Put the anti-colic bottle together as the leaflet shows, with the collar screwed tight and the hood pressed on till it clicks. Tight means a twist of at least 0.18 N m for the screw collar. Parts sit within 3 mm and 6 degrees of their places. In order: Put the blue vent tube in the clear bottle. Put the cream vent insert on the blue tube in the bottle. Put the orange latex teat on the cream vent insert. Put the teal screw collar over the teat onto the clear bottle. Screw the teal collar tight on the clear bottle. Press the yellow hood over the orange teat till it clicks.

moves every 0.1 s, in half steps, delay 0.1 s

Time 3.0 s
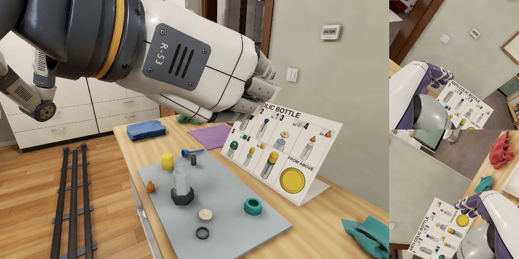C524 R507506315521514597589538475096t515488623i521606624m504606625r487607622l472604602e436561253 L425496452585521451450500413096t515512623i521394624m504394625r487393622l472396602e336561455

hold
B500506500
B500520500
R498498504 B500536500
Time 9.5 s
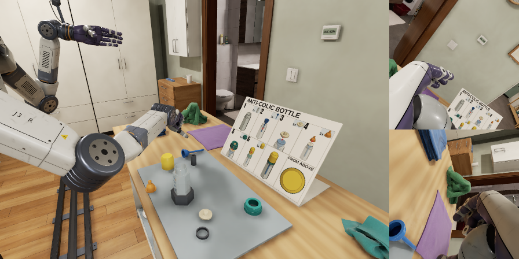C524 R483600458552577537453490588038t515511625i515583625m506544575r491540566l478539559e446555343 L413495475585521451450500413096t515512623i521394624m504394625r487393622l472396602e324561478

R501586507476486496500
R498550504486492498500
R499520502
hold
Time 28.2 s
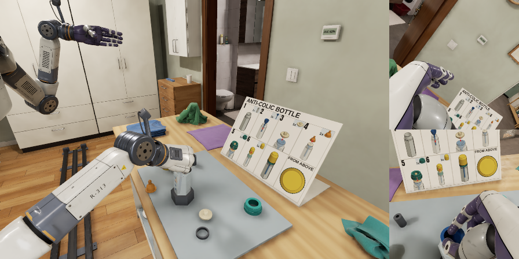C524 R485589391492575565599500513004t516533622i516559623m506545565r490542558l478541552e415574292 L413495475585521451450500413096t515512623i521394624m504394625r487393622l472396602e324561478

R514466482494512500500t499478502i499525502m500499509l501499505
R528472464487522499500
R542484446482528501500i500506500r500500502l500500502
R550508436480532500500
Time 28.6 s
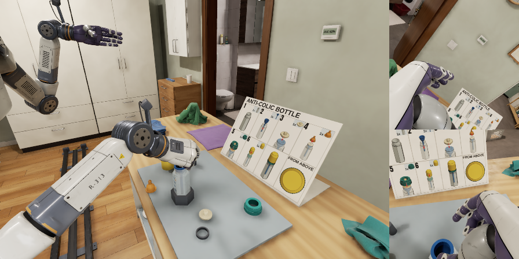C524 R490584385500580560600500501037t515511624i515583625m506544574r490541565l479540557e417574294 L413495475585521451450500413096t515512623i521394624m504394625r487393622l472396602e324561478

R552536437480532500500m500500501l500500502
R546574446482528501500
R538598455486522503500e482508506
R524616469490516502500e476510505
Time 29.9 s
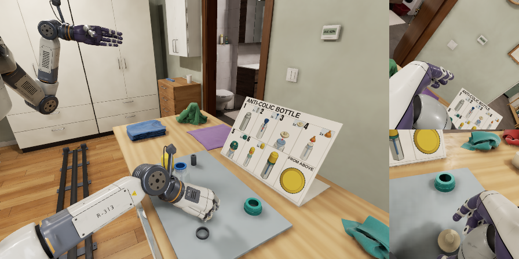C524 R502617370511588547597500478038t515510624i515583626m506544574r490541566l478539559e411577297 L413495475585521451450500413096t515512623i521394624m504394625r487393622l472396602e324561478

R509532499
R509538499t500505500i500495500
R507534499
R502524501i500495500
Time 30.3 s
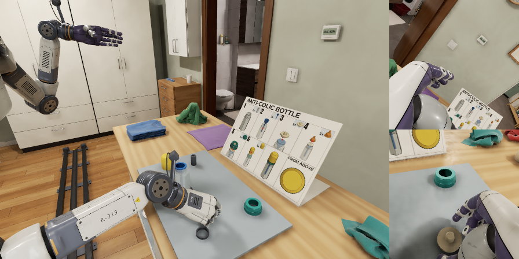C524 R504623370511588547598500478033t515514624i515580626m506544574r490541566l478539559e411577298 L413495475585521451450500413096t515512623i521394624m504394625r487393622l472396602e324561478

R500512500t500504500i500495500
R500504500500502500500i500495500
Rt500504500i500495500
Rt500504500i500494500
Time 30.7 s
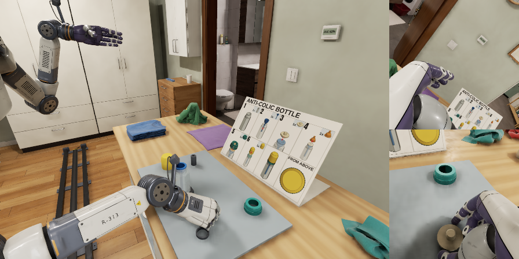C524 R504624370511588547597500477026t515517624i515574626m506544574r490541566l478539559e411578299 L413495475585521451450500413096t515512623i521394624m504394625r487393622l472396602e324561478

Rt500504500i500494500
Rt500501500i500497500
Rt500505499i501495499m500500499
R499488502t500511498i501490497m500500497r500500497l501500498
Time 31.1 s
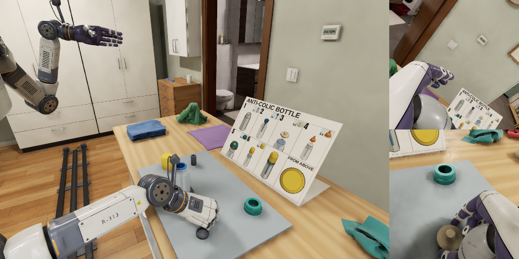C524 R504624370511588547597500477024t515518625i515571626m506544574r490541566l478539559e411578299 L413495475585521451450500413096t515512623i521394624m504394625r487393622l472396602e324561478

R497468501t501516497i502486496
R496432505500498500500t501510498i501491498m500500497r500500497l501501497
R491396511t501506499i500495499m500500497r500500497e518488484
R481370525m500500497l500500498e525490493
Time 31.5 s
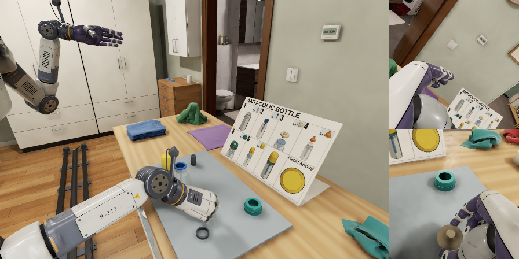C524 R503613371511588547597500478022t515520624i516570625m507544570r490541562l479540556e412577297 L413495475585521451450500413096t515512623i521394624m504394625r487393622l472396602e324561478

R468366536t501507499i500493499m500500497r500500497l500500498e524494510
R453378552t501509499i501491499m500500497l500500498e519502532
R442396567t501510498i502490498m500500497r500501497l500501498e514506549
R436432571t501512498i502489497m500500497l500501498e505510556
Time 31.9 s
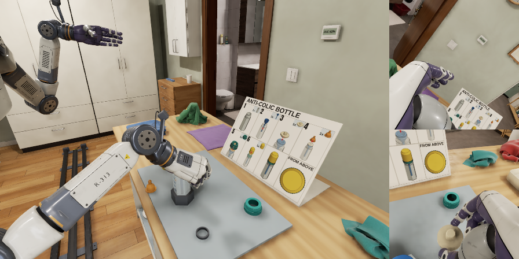C524 R495589380511588547597500478022t515520624i515570626m507544567r490541559l479541554e416577302 L413495475585521451450500413096t515512623i521394624m504394625r487393622l472396602e324561478

R439468568t501513498i502487497m500500497r500501498l500501498e494512552
R454504553t501514498i501487497m500501498r500501498l500501498
R471528533t501509498i501491498m500501498
R486532514t500505499i500495499m500501499r500501499
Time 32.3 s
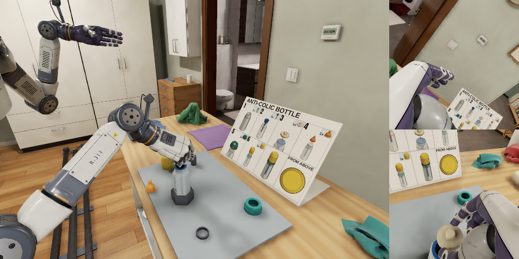C524 R486587391511588547597500478022t515520624i515570625m507545563r490542557l478542551e414579310 L413495475585521451450500413096t515512623i521394624m504394625r487393622l472396602e324561478

R494520504m500500501r500501500l501500501
R499506502r500500501l501499501
hold
hold
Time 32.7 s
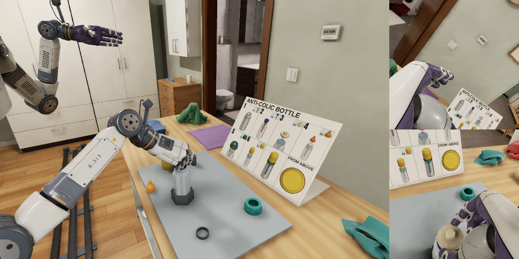C524 R485590391511588547598500478023t515519624i515571625m507545564r490542557l479541552e412579310 L413495475585521451450500413096t515512623i521394624m504394625r487393622l472396602e324561478

R500502500
R500504500
R500510500
R500512500497500501500
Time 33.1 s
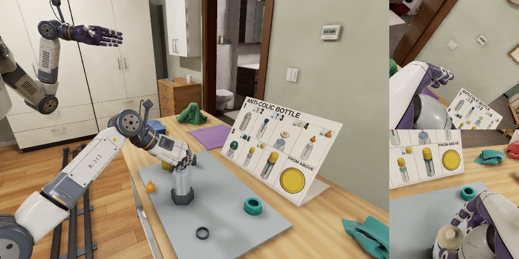C524 R485590392511588547598500478023t515519624i515571625m507545564r490542557l479541552e412579310 L413495475585521451450500413096t515512623i521394624m504394625r487393622l472396602e324561478

R500512500
R500506500
hold
hold
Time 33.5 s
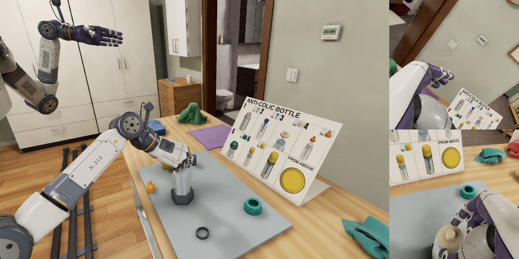C524 R485592391510588546598500478023t515519624i515571625m507545564r490542557l479541552e412580310 L413495475585521451450500413096t515512623i521394624m504394625r487393622l472396602e324561478

hold
R500500500500502500500t500503500i500497500
Rt500499500i500499500
R499498502t500498500i500502500
R497494501500498500500t500496500i500504500
R495480502t500490500i500512500m500499502r500500502l500499502
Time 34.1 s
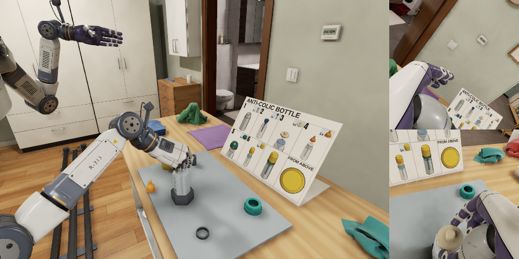C524 R485592392511588546597500477026t515517624i515572625m507545564r490542557l479541552e412580310 L413495475585521451450500413096t515512623i521394624m504394625r487393622l472396602e324561478

R485468505500496500500t500496500i500506500m500499505
R463464515500494500500t500499500i500503500m500499507r500497504l500499505
R440470525498490499500t500503500m500500506r500497504l500499504e493504506
R416492535497486501500m500500505l500499504
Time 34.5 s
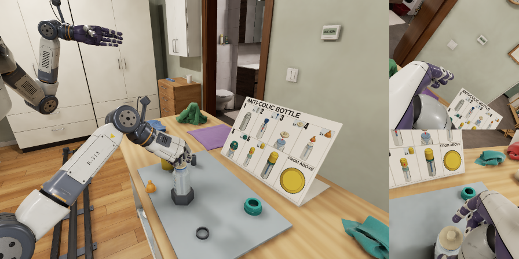C524 R480586393509588546598500480034t515513624i515579625m507543570r490540561l478540556e411580311 L413495475585521451450500413096t515512623i521394624m504394625r487393622l472396602e324561478

R401516539496484500500r500500502
R399548540497484501500r500500502l500500502
R409570536497486501500l501500501
R430594527497488501500r500501502e451506477
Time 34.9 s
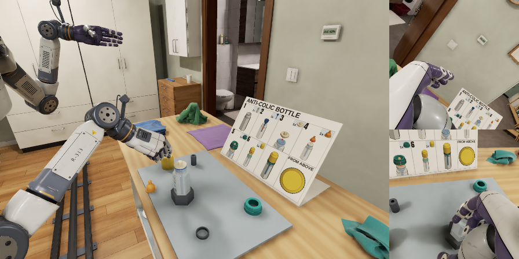C524 R462591401505589545600500490032t515514624i515579626m507543574r490539564l478539559e402582311 L413495475585521451450500413096t515512623i521394624m504394625r487393622l472396602e324561478

R451602519e460502477
R475590509500496500500
R490566504
R497536501
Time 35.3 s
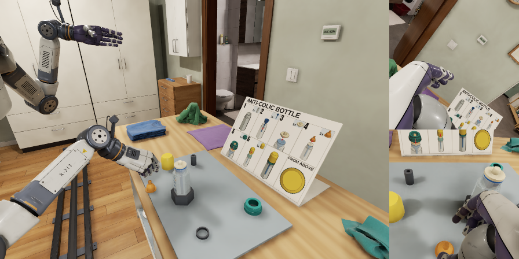C524 R453609404503590544600500495032t515514624i515579626m507543574r490540566l479539559e396582307 L413495475585521451450500413096t515512623i521394624m504394625r487393622l472396602e324561478

hold
hold
hold
R503506499
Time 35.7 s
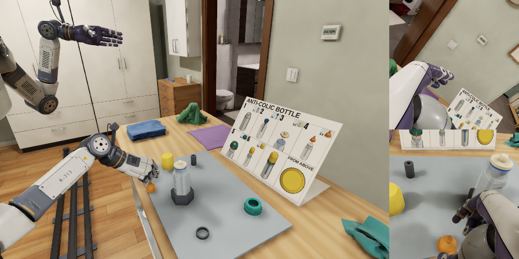C524 R453612404502590544600500495032t515514624i515579626m507543574r490540566l479539559e395583307 L413495475585521451450500413096t515512623i521394624m504394625r487393622l472396602e324561478

R506516500
R509532499
R509542499
R504546500
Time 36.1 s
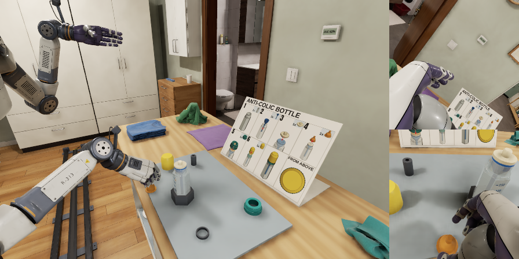C524 R454617404502590544600500495032t515514624i515579626m507543574r490540566l479539559e395583307 L413495475585521451450500413096t515512623i521394624m504394625r487393622l472396602e324561478

R502542501t500505500i500495500
R500530500
R500520500i500495500e505500498
Rt500504500i500494500e505500498
